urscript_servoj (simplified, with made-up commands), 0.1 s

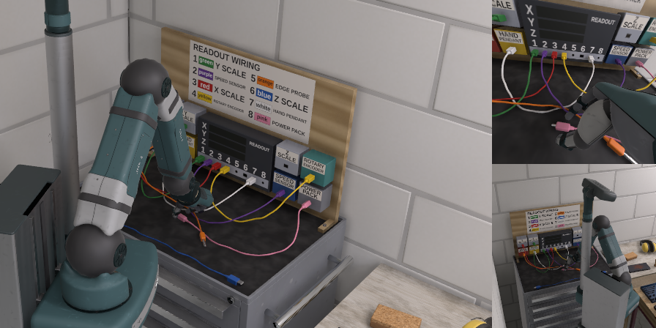R joints -78 31 126 -18 50, 137 518 27, -40 32 -86, 77 63 -13, 20, tips 15 11 124, 21 52 124, 5 40 64. Torso joints 732. Base. Camera 471 -1155 1118, -10 87 -48, 99 15 6
servoj([-1.3544, 0.5466, 2.2011, -0.3076, 0.8773])
rq_move(201)
set_thumb([0.015, 0.011, 0.124])
set_index([0.021, 0.052, 0.124])
set_middle([0.005, 0.040, 0.064])
set_torso([0.732])
set_base([0.000, 0.000, 0.0000])

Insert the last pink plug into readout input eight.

servoj([-1.3505, 0.5659, 2.1969, -0.3218, 0.8742])
rq_move(200)
set_thumb([0.015, 0.010, 0.124])
set_base([0.000, 0.000, 0.0002])
